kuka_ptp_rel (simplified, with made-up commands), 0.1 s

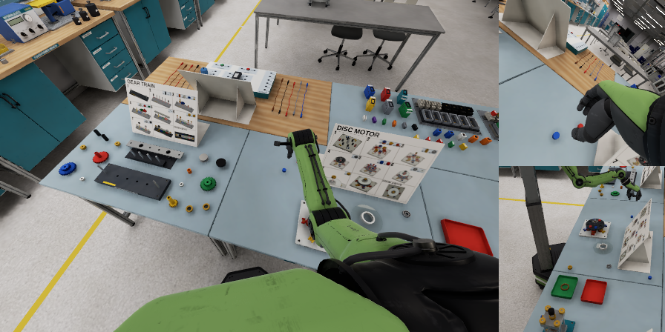R joints 22 12 77 -64 19, 609 -284 165, 0 0 -100, 94 -34 0, 36, tips 15 22 125, 24 72 125, 7 72 126, -10 40 66. Torso joints 896. Base. Head -10 56. Camera 120 -13 839, 55 -10 -83, -18 -98 0

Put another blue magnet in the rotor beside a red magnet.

PTP_REL {A1 -0.06, A2 -0.03, A3 -0.32, A4 0.39, A5 0.00}
SET_torso({t1 -10.2})
